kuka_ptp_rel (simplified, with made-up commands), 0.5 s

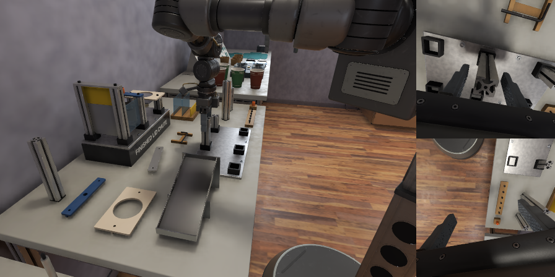R joints 136 6 -129 107 -47 35 -139, 484 -90 1157, 0 0 -100, 54 84 0, 110. L joints 94 33 -116 99 -66 -1 14, 518 265 912, 0 1 -100, 62 -79 -1, 58. Torso joints 798. Base. Camera -146 775 1301, 69 -54 -47, -61 -79 1

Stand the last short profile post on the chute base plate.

R: PTP_REL {A1 -0.45, A2 -0.05, A3 -0.12, A4 0.14, A5 0.14, A6 -0.55, A7 0.11}
L: PTP_REL {A1 7.54, A2 1.02, A3 2.20, A4 3.90, A5 -5.08, A6 5.89, A7 2.60}
SET_torso({t1 4.0})
